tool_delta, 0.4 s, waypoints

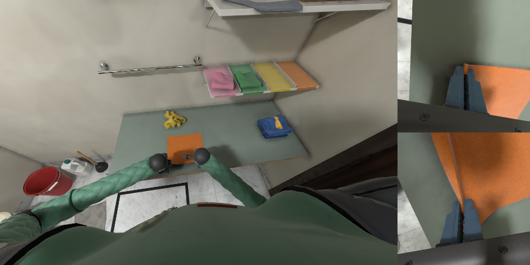R 5 803 356, -6 94 34, -14 -34 93, 4. L -204 805 325, -4 94 34, -14 -35 93, 3. Base. Head -9 54. Camera 1604, 0 82 58, 100 0 0

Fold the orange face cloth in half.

R499505496503499500497 L502504495503500500499 B500500500 E500499
